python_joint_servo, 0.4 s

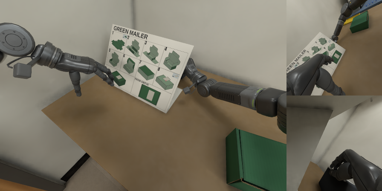R joints 93 34 -117 61 93 38 7, 772 -170 862, 75 44 -49, 42 24 87, 3, tips 15 37 125, 21 55 127, 4 56 126, -12 56 122, -28 59 109. L joints 110 60 -88 105 117 -59 -28, 490 169 957, 5 -13 -99, -34 93 -14, 96, tips 15 12 123, 21 -105 124, 4 -106 126, -13 -107 122, -28 -104 102. Torso joints 181. Base. Head 0 37. Camera 164 0 1262, 69 0 -73, 0 -100 0
right.servo_j([1.626, 0.587, -2.045, 1.056, 1.627, 0.655, 0.125])
right.gripper.move(0.003)
right.move_thumb(0.015, 0.037, 0.125)
right.move_index(0.021, 0.055, 0.127)
right.move_middle(0.004, 0.056, 0.126)
right.move_ring(-0.012, 0.056, 0.122)
right.move_little(-0.028, 0.059, 0.109)
left.servo_j([1.914, 1.049, -1.528, 1.839, 2.049, -1.021, -0.488])
left.gripper.move(0.096)
left.move_thumb(0.015, 0.012, 0.123)
left.move_index(0.021, -0.105, 0.124)
left.move_middle(0.004, -0.106, 0.126)
left.move_ring(-0.013, -0.107, 0.122)
left.move_little(-0.028, -0.104, 0.102)
torso.move(0.181)
base.move(0.000, 0.000, 0.000)
head.move(0.001, 0.645)

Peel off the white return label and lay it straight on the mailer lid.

right.servo_j([1.634, 0.589, -2.044, 1.055, 1.621, 0.648, 0.134])
right.gripper.move(0.000)
right.move_thumb(0.018, 0.062, 0.116)
right.move_index(0.020, 0.040, 0.121)
right.move_middle(0.004, 0.049, 0.123)
right.move_ring(-0.012, 0.047, 0.122)
right.move_little(-0.028, 0.050, 0.109)
left.servo_j([1.914, 1.049, -1.528, 1.838, 2.049, -1.021, -0.488])
left.move_index(0.021, -0.105, 0.125)
left.move_middle(0.004, -0.106, 0.125)
left.move_little(-0.028, -0.104, 0.103)
